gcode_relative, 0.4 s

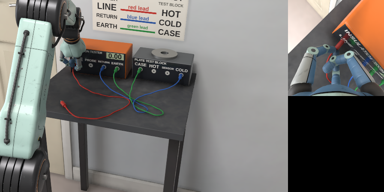R 557 280 854, 38 25 -89, 54 -84 0, 10, tips 0 -9 139, -18 -10 95, -8 5 146. Camera -393 -497 1366, 80 38 -47, 46 -89 6

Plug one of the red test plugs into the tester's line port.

G91 G1 X-6.0 Y-1.9 Z0.6 A0.0 B0.0 C0.0 S0.0
